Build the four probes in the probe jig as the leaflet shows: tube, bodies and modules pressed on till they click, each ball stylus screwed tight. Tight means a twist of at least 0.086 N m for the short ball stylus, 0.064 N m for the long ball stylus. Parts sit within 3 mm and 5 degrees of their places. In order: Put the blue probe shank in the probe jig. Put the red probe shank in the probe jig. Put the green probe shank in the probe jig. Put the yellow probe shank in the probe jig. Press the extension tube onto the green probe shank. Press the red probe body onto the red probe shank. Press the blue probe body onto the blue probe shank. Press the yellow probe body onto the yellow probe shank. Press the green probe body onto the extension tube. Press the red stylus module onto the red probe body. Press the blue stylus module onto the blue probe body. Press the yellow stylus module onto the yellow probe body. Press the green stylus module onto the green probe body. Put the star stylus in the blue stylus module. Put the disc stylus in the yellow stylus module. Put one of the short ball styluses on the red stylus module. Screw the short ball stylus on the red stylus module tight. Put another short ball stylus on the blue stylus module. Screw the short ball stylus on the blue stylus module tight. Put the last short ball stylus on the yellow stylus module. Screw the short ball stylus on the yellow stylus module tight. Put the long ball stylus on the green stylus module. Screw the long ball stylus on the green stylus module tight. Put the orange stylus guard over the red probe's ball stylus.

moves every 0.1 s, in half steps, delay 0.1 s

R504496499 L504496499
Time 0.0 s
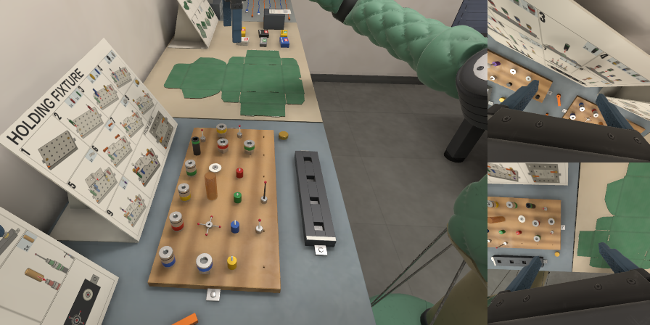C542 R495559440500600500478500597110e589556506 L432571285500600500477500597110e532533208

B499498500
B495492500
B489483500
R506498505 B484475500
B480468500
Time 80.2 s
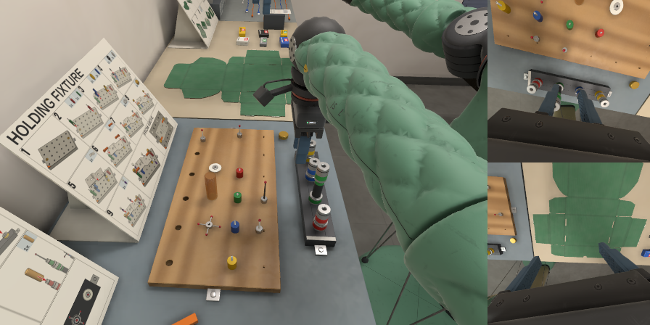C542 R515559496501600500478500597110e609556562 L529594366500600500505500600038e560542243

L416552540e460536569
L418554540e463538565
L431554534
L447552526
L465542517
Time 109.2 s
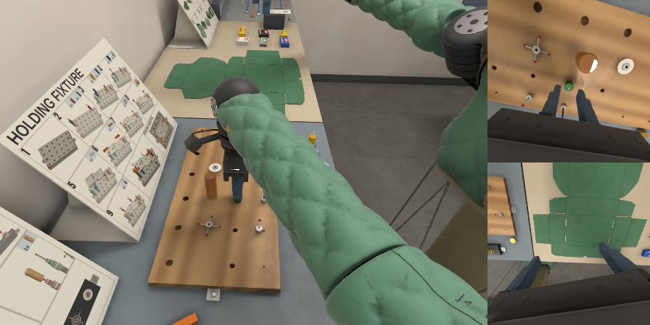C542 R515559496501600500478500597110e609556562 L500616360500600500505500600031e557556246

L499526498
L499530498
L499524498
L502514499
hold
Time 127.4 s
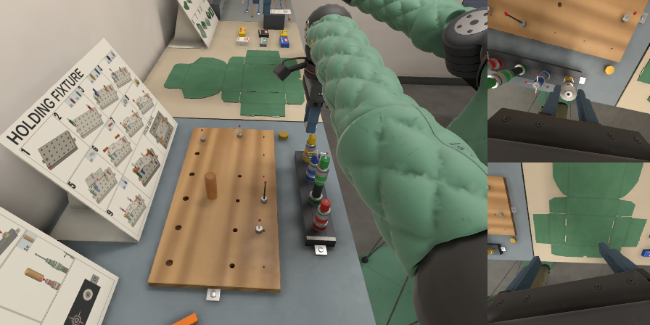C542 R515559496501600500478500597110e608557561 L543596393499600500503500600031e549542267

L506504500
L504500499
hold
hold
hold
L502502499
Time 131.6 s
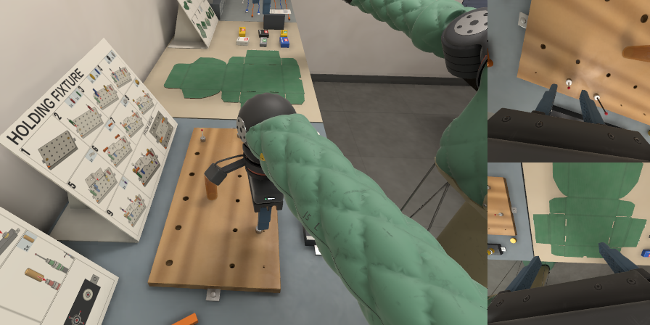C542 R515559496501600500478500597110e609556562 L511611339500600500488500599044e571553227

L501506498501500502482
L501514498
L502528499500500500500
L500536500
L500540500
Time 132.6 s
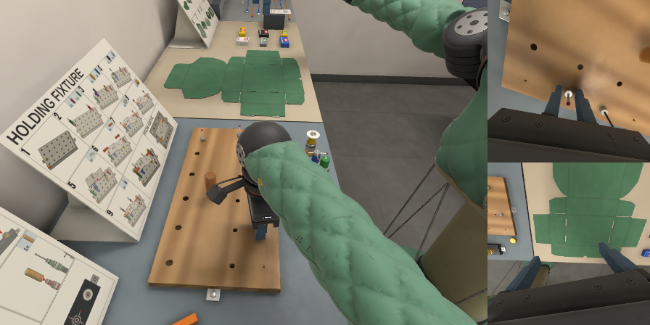C542 R515559496501600500478500597110e609556562 L511623339500600500488500599026e570560227

hold
hold
L502498499500500500474
hold
hold
hold
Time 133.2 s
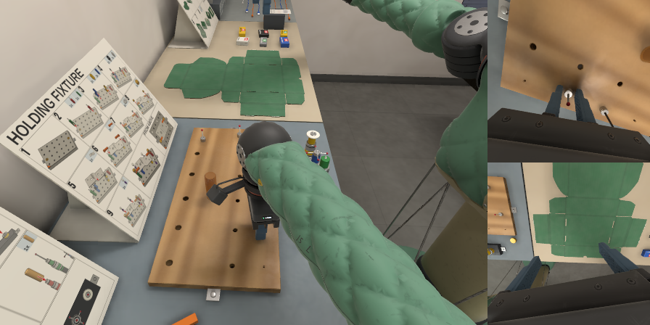C542 R515559496501600500478500597110e609556562 L511624339500600500488500599014e570560227

L501494498
L503486497
L506474498500498500500
L521454502500482500500
L540438502500460500500e503472497
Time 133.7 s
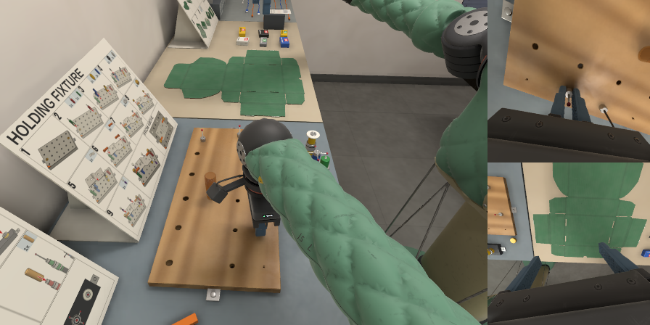C542 R515559496501600500478500597110e609556562 L511621339500600500487500599013e570559227

Re484512496 L559430503500434500500e510462491
L572428503500414500500e513460488
L578434503500404500500e515464487
L576438504502404499500e514466490
L572454503501412498500e512474490
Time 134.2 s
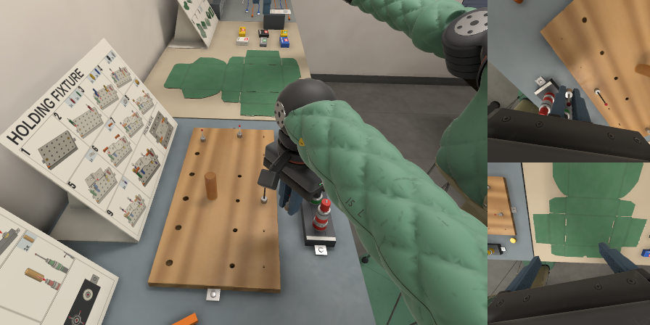C542 R515558496500600500478500597110e609556562 L526604340499600500431500573013e575549223

L568464502499420498500e510476491
L555486502500440500500e505488496
L539504503500464500500e501498498
L521510502500482500500
L510506499
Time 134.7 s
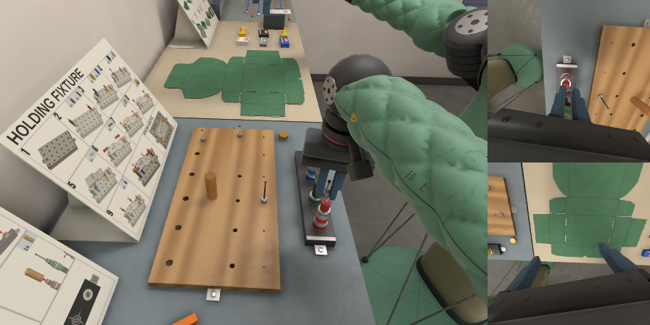C542 R515558496501600500478500597110e609556562 L542598341499600500402499520013e578543220

L504500499
hold
hold
hold
L502502499
L502506501
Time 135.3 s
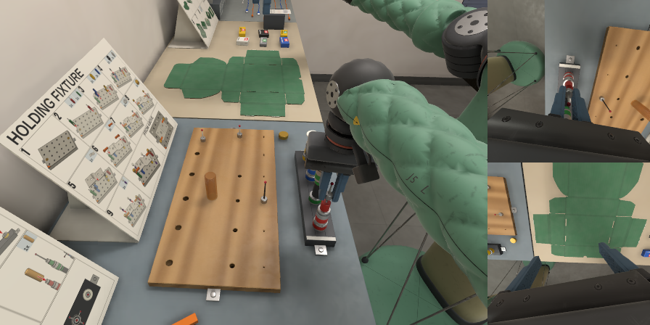C542 R515559496501600500478500597110e609556562 L542600341500600500401500517013e578543220

L502510501
L502510499
L504508499
L504508499502508499500
L504506499500546500500
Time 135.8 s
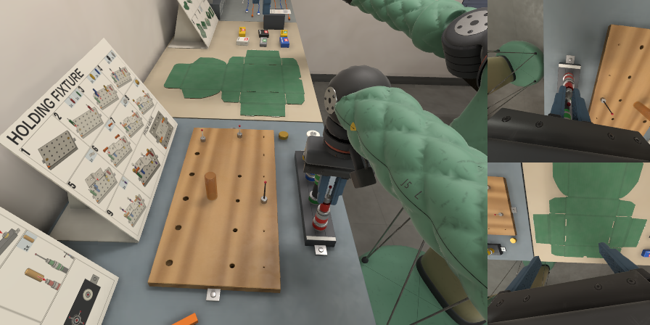C542 R515559496501600500478500597110e609556562 L542602342500600500402500517013e578545220

L504506499500586500500
L504506499500606500500e494516506
L503506497499612498500
L503506497499614498500
L504506499500614500500
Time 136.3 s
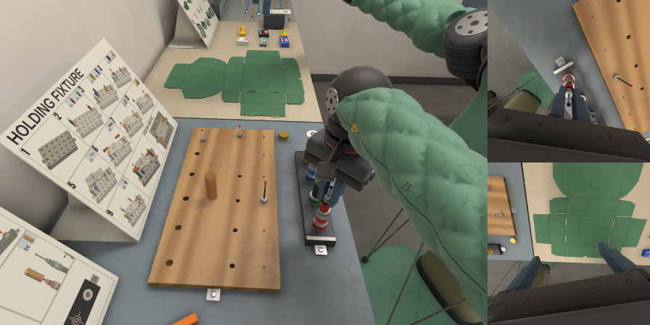C542 R515559496501600500478500597110e609557561 L543602341499600500438500578013e577547220

L504506499500612500500e494520502
L503506497500614500500
L503504497500612500500e496514501
Re486512496 L503504497500614500500
L501504498500612500500
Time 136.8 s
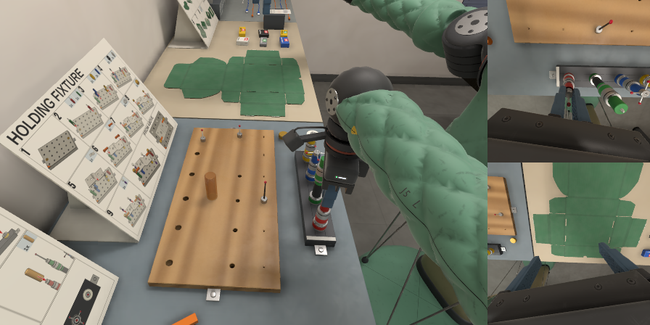C542 R515559496501600500478500597110e609556562 L543602341499600500535500594013e577551220

L501504498499612498500e494516506
L501504498500614500500
L503504497500614500500
L503504497498614501500e493516504
L501504498498614501500
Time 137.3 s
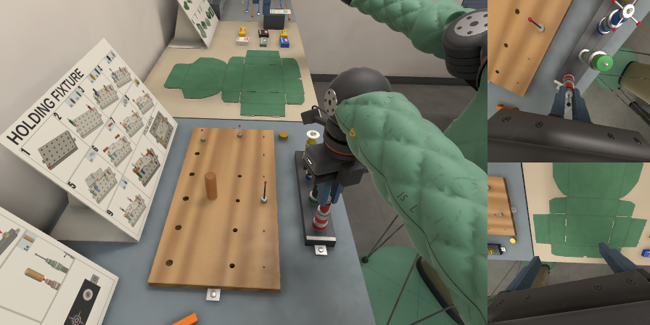C542 R515559496501600500478500597110e608557561 L542602341500600501598500519013e577554220

L501504498500614500500e495512504
L502504499500612500500
L502504499500612500500
L502504499500612500500e495514504
L502504499500612500500
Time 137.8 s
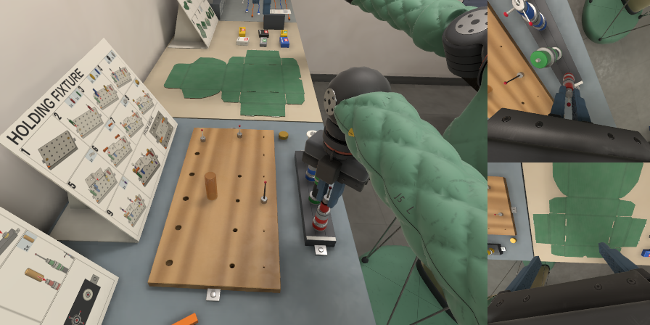C542 R515559496501600500478500597110e609556562 L542602341500600500567500426013e577556220

L502504499500614500500
L502504499500614500500e494514506
L502504499500614500500
L502504499501614502500
L502504499500612500500e496512501
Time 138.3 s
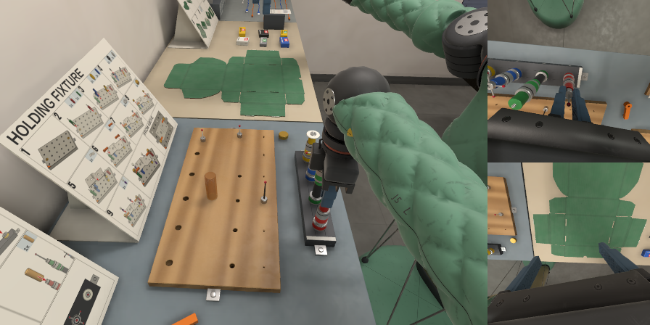C542 R515559496500600500478500597110e609556561 L542602341500600500471500404013e576558221

L504504499500614500500
L504504499500582500500
L502504499500536500500
L502504499
hold
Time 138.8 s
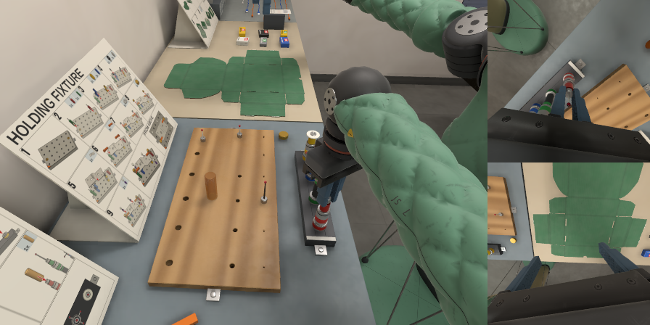C542 R515559496501600500478500597110e609556562 L542602342500600500413500451013e576560221

L502504499500500500510
L502504499500500500508
hold
hold
hold
L505496496501468502500
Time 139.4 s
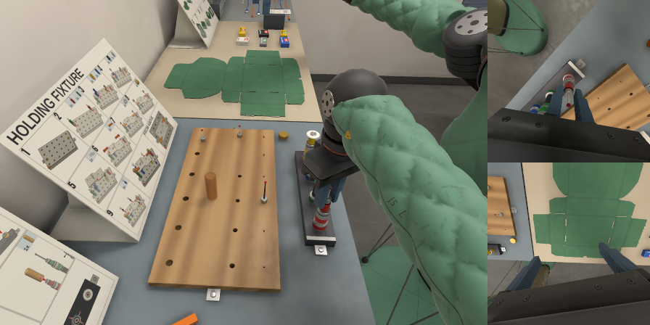C542 R515559496501600500478500597110e609556562 L542603342500600500413500451021e576560221

L505494496501422502500e499494502
L503494497500394500500
L502494499502386499500
L502496499502388499500e497490505
L504496499500388500500
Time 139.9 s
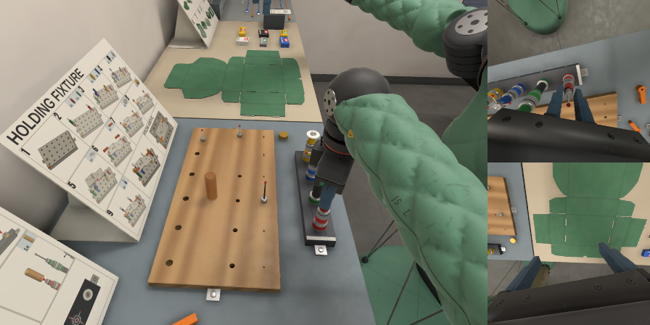C542 R515559496501600500478500597110e609556562 L542603341500600500462500407021e576559220

L504496499500388500500
L502496499500388500500
L501498498500388500500
L501498498500386500500e497490503
L504498499500388500500
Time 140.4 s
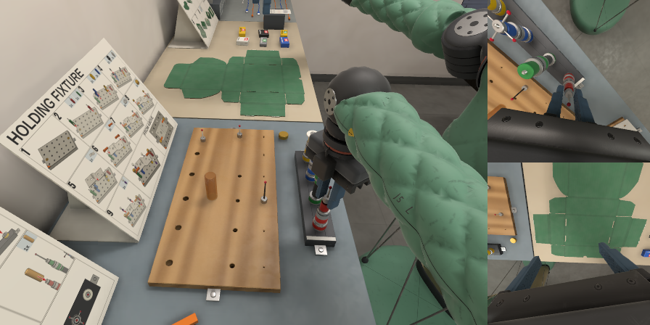C542 R515559496501600500478500597110e608557561 L542602341500600500560500420021e577556220

L504496499500386500500
L504498499500388500500e495498506
L501498498500386500500
L501498498500386500500e496488507
L502496499500388500500
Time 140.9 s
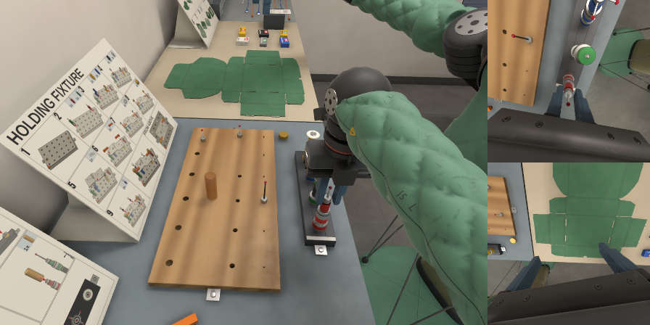C542 R515559496501600500478500597110e609556562 L543603341500600500599500511021e577554220

L502496499500388500500
L504498499500388500500
L504498499500386500500e495492506
L502498499502388499500
L502496499502386501500e499490502
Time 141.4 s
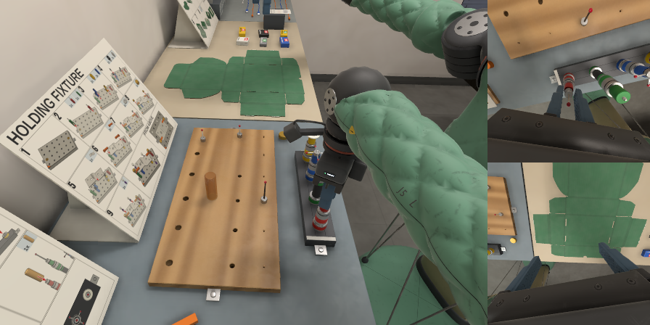C542 R515559496501600500478500597110e608557561 L543603341500600500542500591021e577551220

L503498497500388500500
L503498497500386500500
L502498499500390500500e495490506
L502496499500388500500
L502496499500388500500
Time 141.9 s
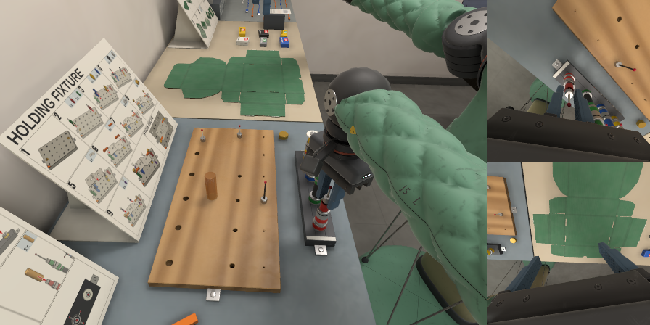C542 R515559496501600500478500597110e609556562 L542603341500600500443500582021e577547220

L503498497500388500500e497490505
L501498498501408502500
L502498499501450502500
hold
hold
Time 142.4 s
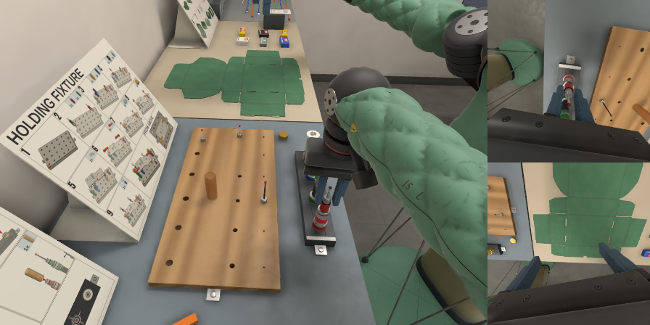C542 R515559496501600500478500597110e609556562 L542602341500600500401500513021e578544220

L504498499500502500479
hold
L501496498500500500500
L501496498
L502496499500504500500
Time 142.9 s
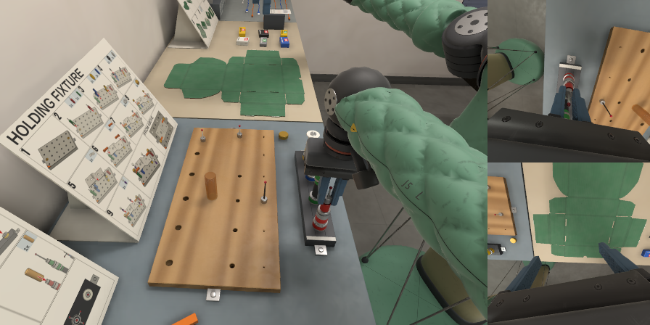C542 R515559496501600500478500597110e609556562 L542603341500600500401500513014e578544220

L504498499500542500500
L504498499500584500500e494516502
L502500499500608500500
L501500498500614500500e494518502
L501500498500612500500
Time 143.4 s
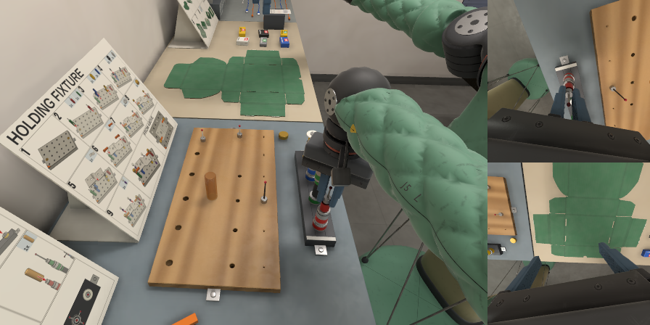C542 R515559496501600500478500597110e609556562 L542603341500600500420500560014e577546220

L502500499500612500500e494516502
L502500499500614500500
L502500499500614500500e494514506
L502500499500614500500
L502500499500612500500
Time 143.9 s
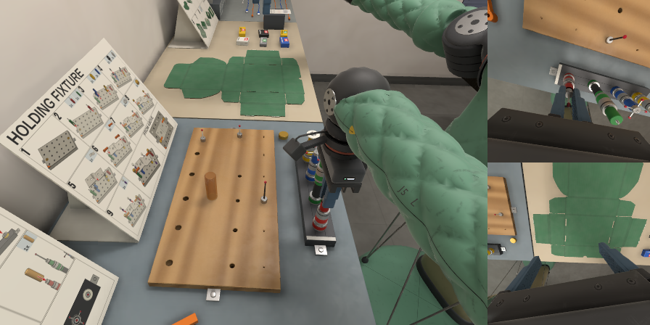C542 R515559496500600500478500597110e609556562 L542603341500600500510500599014e577549220

L504500499500612500500e494514506
L504500499501612502500
L504500499500614500500e494514506
L502500499500614500500
L502500499500612500500e494514506
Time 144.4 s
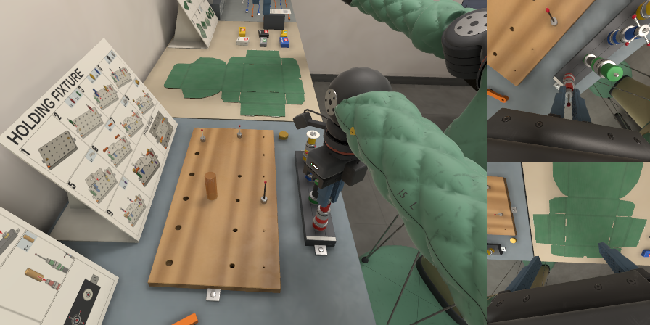C542 R515559496501600500478500597110e608557561 L542603341500600500591500542014e577552220

L502500499500614500500
L504500499500612500500e495514504
L504500499500612500500
L502500499500614500500e495512504
L502500499500614500500
